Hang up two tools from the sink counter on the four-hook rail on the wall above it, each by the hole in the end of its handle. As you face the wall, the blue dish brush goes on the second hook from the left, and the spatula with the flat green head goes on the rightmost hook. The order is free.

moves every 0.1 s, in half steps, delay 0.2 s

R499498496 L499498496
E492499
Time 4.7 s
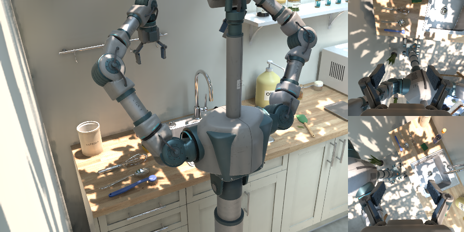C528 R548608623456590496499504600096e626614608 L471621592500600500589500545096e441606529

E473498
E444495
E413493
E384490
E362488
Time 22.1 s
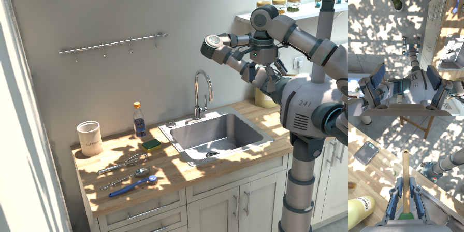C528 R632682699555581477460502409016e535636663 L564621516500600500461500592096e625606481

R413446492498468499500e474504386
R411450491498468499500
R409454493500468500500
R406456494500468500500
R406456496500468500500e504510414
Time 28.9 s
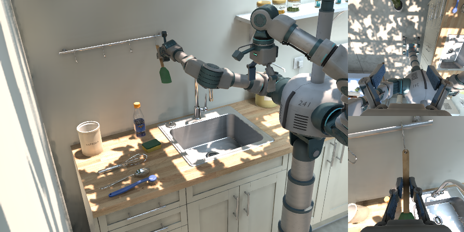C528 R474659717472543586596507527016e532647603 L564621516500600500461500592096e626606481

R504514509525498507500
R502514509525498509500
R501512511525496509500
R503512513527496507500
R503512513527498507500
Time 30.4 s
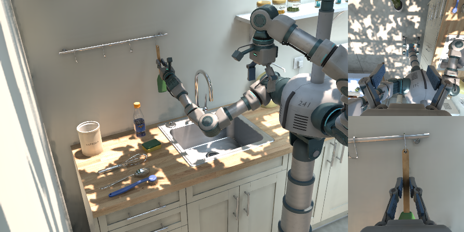C528 R471672730466468588593504537016e538725628 L564621516500600500461500592096e626606481

R494500521526498505500
R496498515522498504500
R500496508516498502500
R501494502
hold
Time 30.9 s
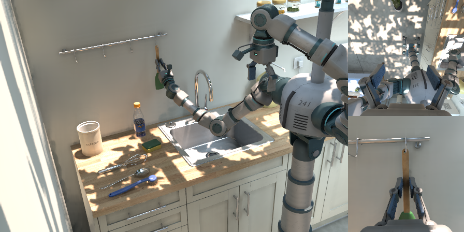C528 R470674736467448579592501539016e549735652 L564621516500600500461500592096e626606481

R503494497500500500500
hold
hold
R503496497
R503498497502500501540
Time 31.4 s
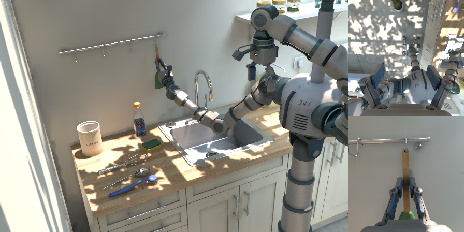C528 R470674736467446578592500539016e550736655 L564621516500600500461500592096e626606481

R503500497
hold
hold
hold
hold
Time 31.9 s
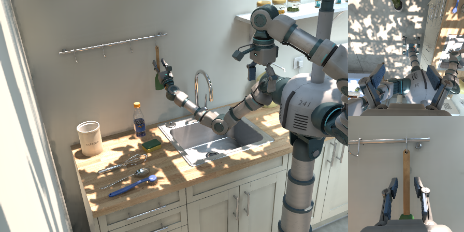C528 R469674736467445577592500539051e551736656 L564621516500600500461500592096e626606481

R505496497
R510494484497500497500
R519494466491500496500
R527494445486500496500
R533494430485502494500
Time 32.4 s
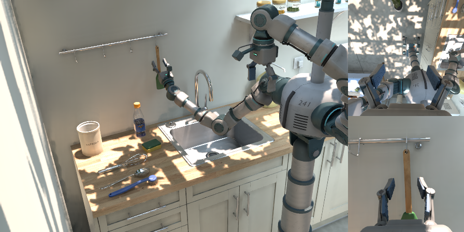C528 R470674734466448578592499539056e550737649 L564621516500600500461500592096e626606481

R536494427485502494500
R534494432485502494500
R528494449487502495500
R519494468490500497500
R510496486
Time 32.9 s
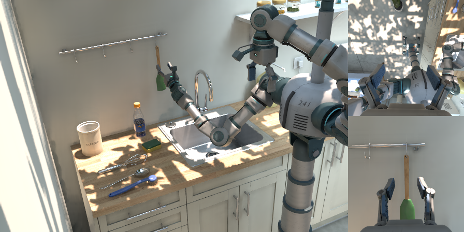C528 R477674718464460584592499539056e546732619 L564621515500600500461500592096e626606481

hold
hold
hold
hold
hold
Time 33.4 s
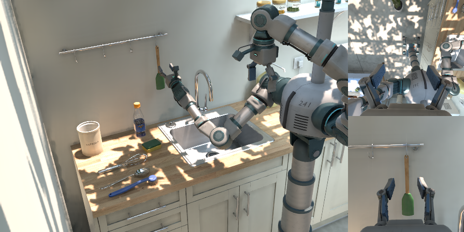C528 R479674713463464586592500540056e544727609 L564621516500600500461500592096e625606482

hold
hold
hold
hold
hold
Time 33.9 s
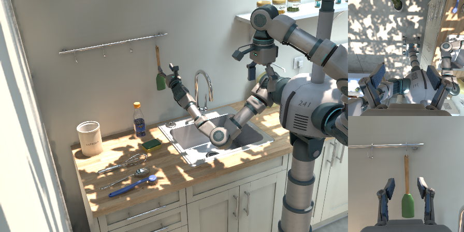C528 R479674713463464586592500540056e544727609 L564621516500600500461500592096e625606482

hold
hold
hold
hold
hold
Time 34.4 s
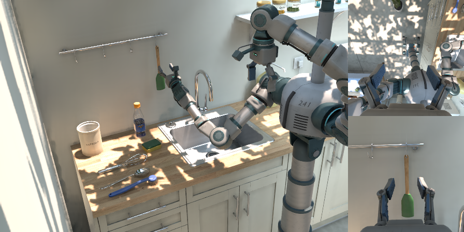C528 R479674713463464586592500540056e544727609 L564621516500600500461500592096e625606481

hold
hold
hold
hold
hold
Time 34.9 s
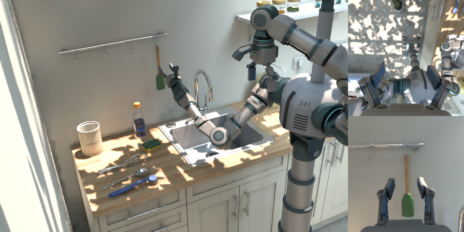C528 R479674713463464586592500540056e544727609 L564621516500600500461500592096e625606481

B503501503
B512503510
B524505520
B535508530
B545511538
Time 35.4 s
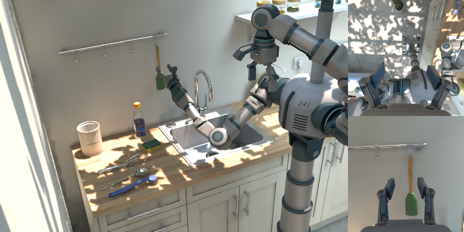C528 R474674709461464585591500542056e542727607 L564621514500600499459501591096e625606480

B553513544
R505492491 B558514549
B561515552
B560515551
B558514549
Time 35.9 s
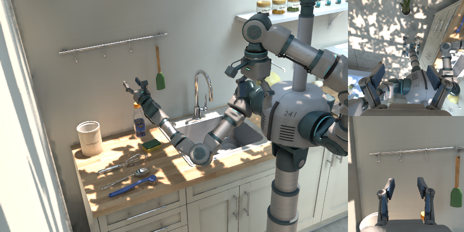C528 R432675662448464577583500556056e519727576 L552622484500600500445500583096e620606463

B552512544
B543510536
B532507528
B520504518
B509501507
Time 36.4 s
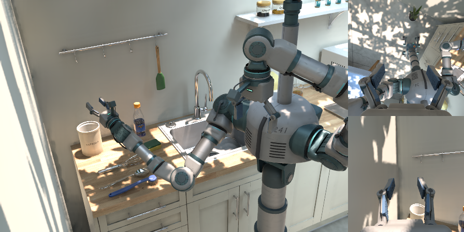C528 R398674606435464567572500569056e496727533 L547622451500600500431500573096e617606442

hold
hold
hold
hold
hold
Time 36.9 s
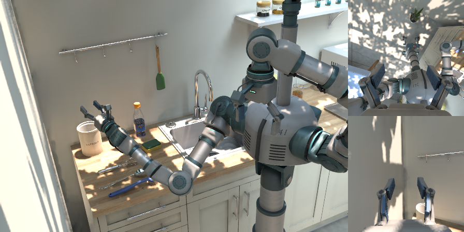C528 R397674604435464567571500570056e494727530 L548621451500600499430500572096e617606441

hold
hold
hold
hold
hold
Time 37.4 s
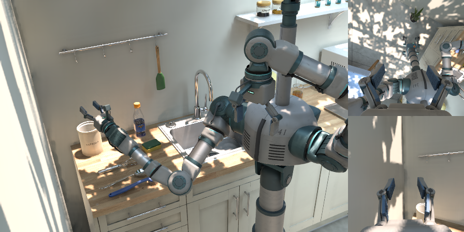C528 R396674604435464567571500570056e495727530 L547621450500600500430500572096e617606441

R504492501503500500500
R508486506507500500500e496502505
R512478511513502499500e495498504
R513470512520502500500e493496503
R513466512527500497500
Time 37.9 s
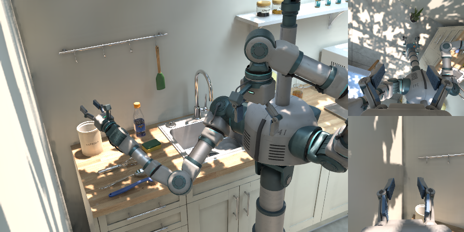C528 R397672605435461565572496569056e494726530 L547621450500600500430500572096e617606441

R511470515531498491500
R508476513535498483500e488486499
R502492511536494477500
R496514512533490467500
R492540511529488460500e485480497
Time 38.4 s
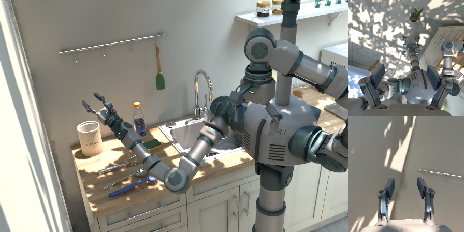C528 R399667608430451552569471566056e492724530 L547621450500600500430500572096e617606441

R492570511522484449500e487484501
R497600515512482439500
R508626513502480432500
R527648507490480429500e483470493
R549658501478482425500e483466490
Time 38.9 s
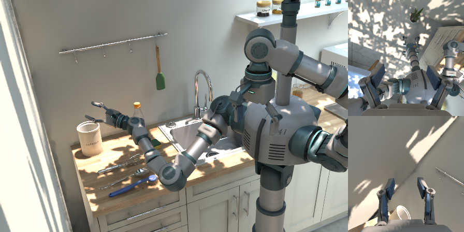C528 R396686611407481532536432564056e488718529 L547621451500600500430500572096e617605441

R570662489469482423500e483468493
R586650476463484429500e485470494
R600636464456488431500e485472497
R604612455454492437500e487476498
R601586452455494446500e488478496
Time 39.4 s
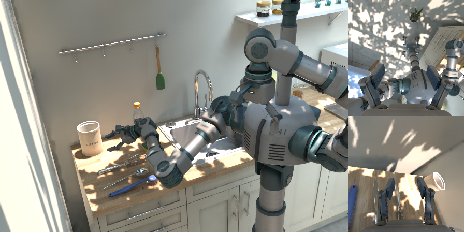C528 R413730608413549510479446582056e484712528 L547621450500600500430500572096e617606441

R592564451460496453500e490482500
R579544456467498461500e493486500
R559526463474498471500
R539512477481500482500
R517502490491500491500
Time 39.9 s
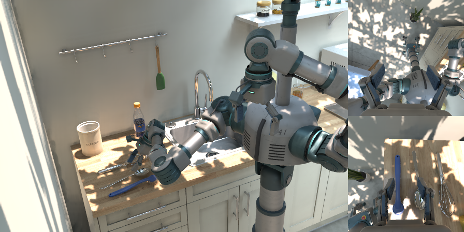C528 R439751595444581481461495592056e482707527 L547621450500600500430500572096e617606441

R504498498
hold
hold
hold
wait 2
R500496500
